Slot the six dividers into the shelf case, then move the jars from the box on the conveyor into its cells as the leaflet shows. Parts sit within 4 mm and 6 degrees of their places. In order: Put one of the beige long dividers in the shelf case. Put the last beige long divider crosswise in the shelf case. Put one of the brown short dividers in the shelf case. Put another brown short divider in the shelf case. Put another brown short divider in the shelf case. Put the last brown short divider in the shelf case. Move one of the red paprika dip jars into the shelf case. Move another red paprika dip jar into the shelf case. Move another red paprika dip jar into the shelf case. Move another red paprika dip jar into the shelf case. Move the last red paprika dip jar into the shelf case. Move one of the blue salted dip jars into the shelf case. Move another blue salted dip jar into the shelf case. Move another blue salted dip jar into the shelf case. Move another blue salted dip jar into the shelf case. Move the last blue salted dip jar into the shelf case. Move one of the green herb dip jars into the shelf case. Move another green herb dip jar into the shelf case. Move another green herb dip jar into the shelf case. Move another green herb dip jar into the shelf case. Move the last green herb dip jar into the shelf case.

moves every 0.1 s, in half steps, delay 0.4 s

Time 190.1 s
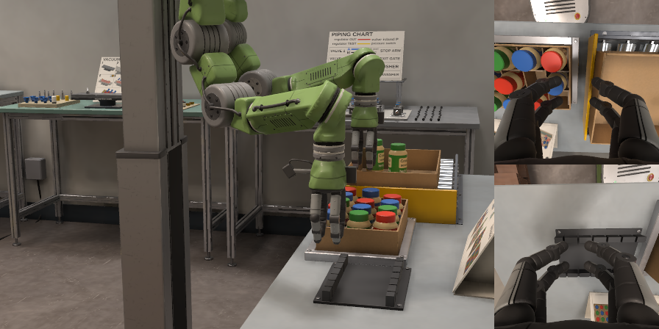C511 R539604606500600500526500597024t519480646i518520646m482520646r482480647e489546665 L577593741500600499527501596045t518530646i518469647m482470647r482530647e508546770

L549484599
L549484599
L547486599
L547486599
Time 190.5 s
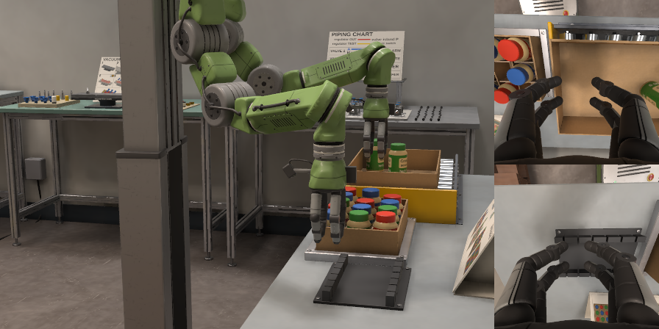C511 R539604606500600499526500597024t519480646i518520646m482520646r482480647e489546665 L588590762499600499527501596045t518530646i518469647m482470647r482530647e514543773

L547484597
L547484595
L541492583
L529500564
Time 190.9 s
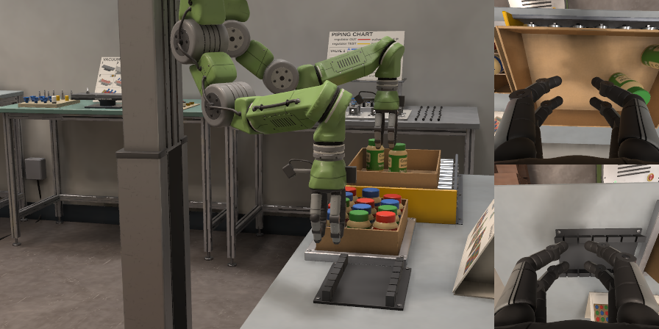C511 R539604606500600499526500597024t519480646i518520646m482520646r482480647e489546665 L599587783499600499527501596045t518530646i518469647m482470647r482530647e524539777

L517506538
L506508516
hold
L498500500
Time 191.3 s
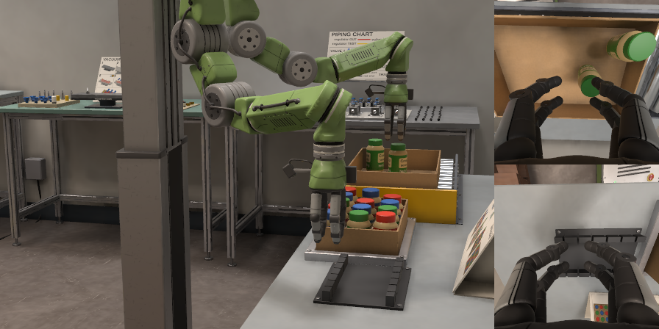C511 R539604606500600499526500597024t519480646i518520646m482520646r482480647e489546665 L609585803499600499527501596044t518530646i518469647m482470647r482530647e536534785

hold
hold
hold
hold
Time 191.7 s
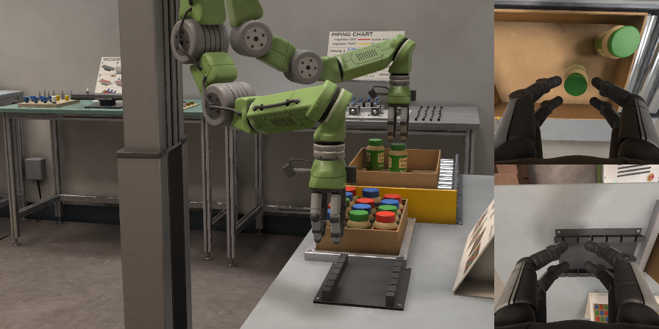C511 R539604606500600499526501597024t519480646i518520646m482520646r482480647e489546665 L612587808499600499527501596044t518530646i518469647m482470647r482530647e538533787

L498516498t500495500i500505500m500505500r500495500
L498530496
L500534498i500505500m500505500r500495500
L500530500t500496500i500505500m500505500r500495500
L498518500t500496500i500505500m500505500r500495500
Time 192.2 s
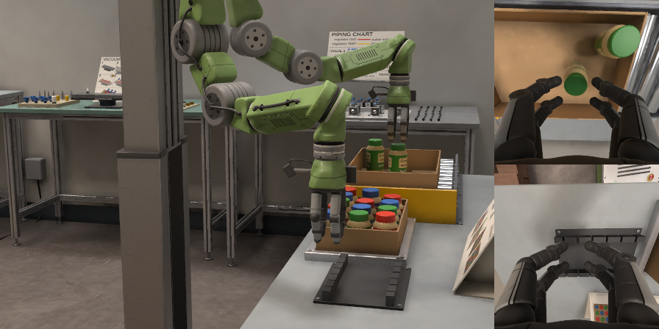C511 R539604606500600499526501597024t519480646i518520646m482520646r482480647e489546665 L612587808500600500527500596044t518530646i518469647m482470647r482530647e538534787

L498504500502498498500t500496500i500505500m500505500r500495500
Lt500501500i500501500m500505500r500495500
Lt500501500m500501500r500495500
Lt500491497i500514495m500512495r500488495
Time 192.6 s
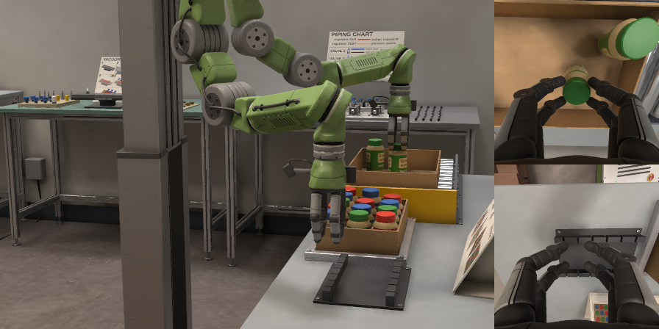C511 R539604606500600499526501597024t519480646i518520646m482520646r482480647e489546665 L612594807499600500527501596032t518524646i518476647m482476647r482524647e538536787

Lt500482494i500525490m500523490r500477490
L498488500t500482493i500527489m500525489r500475488
L498464500
L492442490t500483493i500526488m500525489r500475488
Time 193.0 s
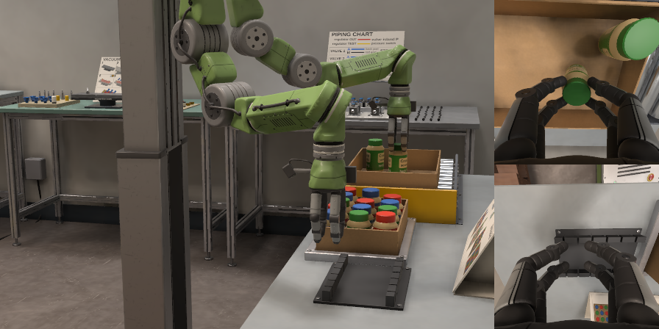C511 R539604606500600499526501597024t519480646i518520646m482520646r482480647e489546665 L612594807500600501526499597030t518523646i518477647m482479647r482521647e538536787

L484428468t500481492i500530486m500528487r500472487
L475438442t499478490i500533484m500530485r500469484
L465464416t499477490i500534483m500531484r500467483
L459482397
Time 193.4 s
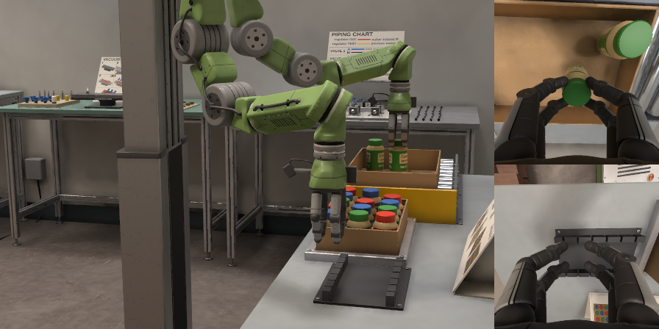C511 R539604606500600499526501597024t519480646i518520646m482520646r482480647e489546665 L612590807500600501526499597024t519520646i518480646m482482645r482518646e538535787

L459488393498502502500
L459490395
L457490395
L457490395
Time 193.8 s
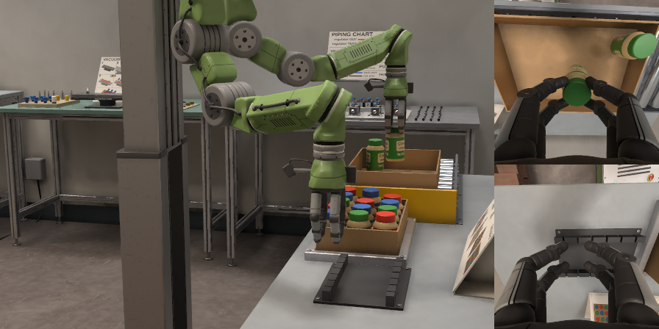C511 R539604606500600499526501597024t519480646i518520646m482520646r482480647e489546665 L606579793501600501526499597023t519519646i518480646m482482645r482518645e533534782

L457490395
L457492395
L457494395e480492478
L459498395e482488478
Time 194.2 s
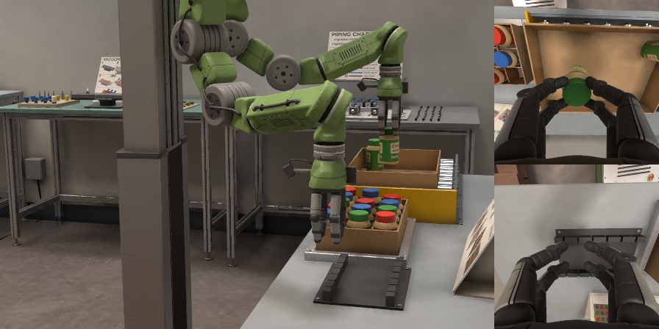C511 R539604606500600499526501597024t519480646i518520646m482520646r482480647e489546665 L598577770501600501527499596023t519519646i518480646m482482645r482518645e524536774

L459502397
L457504397
L457508397
L459514399
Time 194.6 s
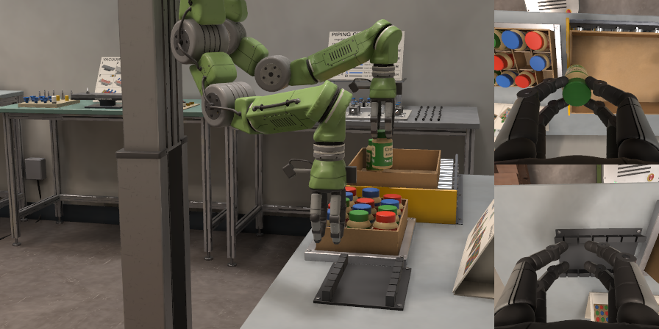C511 R539604606500600499526501597024t519480646i518520646m482520646r482480647e489546665 L589576747501600501527499596023t519519646i518480646m482482645r482518645e518536769

L459522401
L467534420
L479550452i501534483m501531485r501468484
L488550480
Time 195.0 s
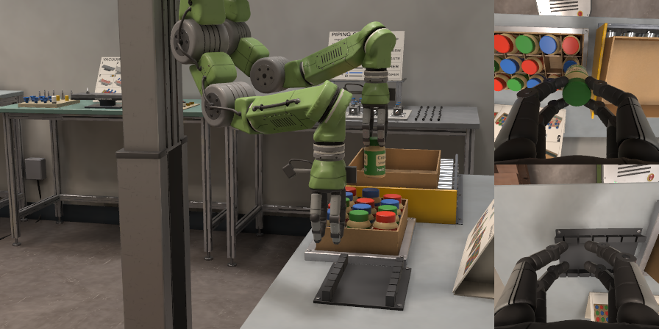C511 R539604606500600499526501597024t519480646i518520646m482520646r482480647e489546665 L580578724500600501527499596023t519519646i518480646m482482645r482518645e517537763

L496532496
L498514502
hold
L498500502
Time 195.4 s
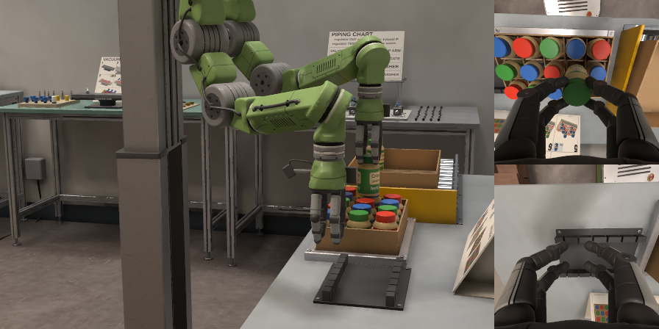C511 R539604605500600499526500597024t519480646i518520646m482520646r482480647e489546665 L574587709500600501527499596023t519519646i518480646m482482645r482518646e517541758

hold
hold
L500512502
L500526504500500502500t499477489i501534482m501531484r501468484
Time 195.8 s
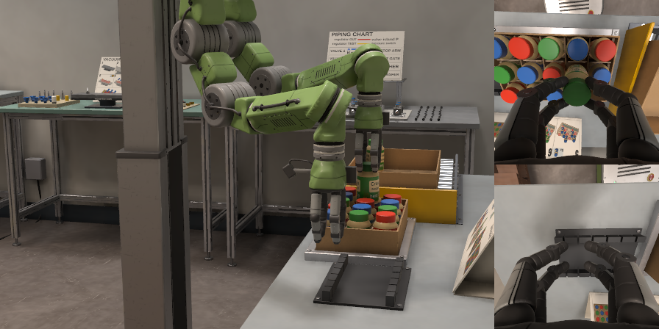C511 R539604606500600499526501597024t519480646i518520646m482520646r482480647e489546665 L574590709500600500527500596023t519519646i518480646m482482645r482518646e516543758

L500532504i501534482m501531484r501468484
L498534502i501534482m501531484r501468484
L498542502i501534482m501531484r501468484
L498550502i501534482m501531484r501468484
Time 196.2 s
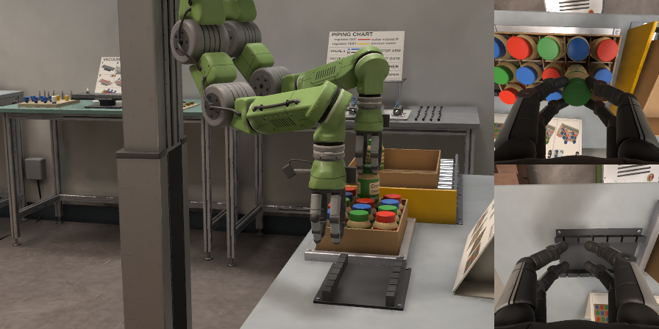C511 R539604606500600500526500597024t519480646i518520646m482520646r482480647e489546665 L574593709500600500527500596023t519519646i518480646m482482645r482518646e516544758

L498552502i501534482m501531484r501468484
L498546502i501534482m501531484r501468484
L498528502i502534482m502531484r502468484
Li502534482m502531485r502468484
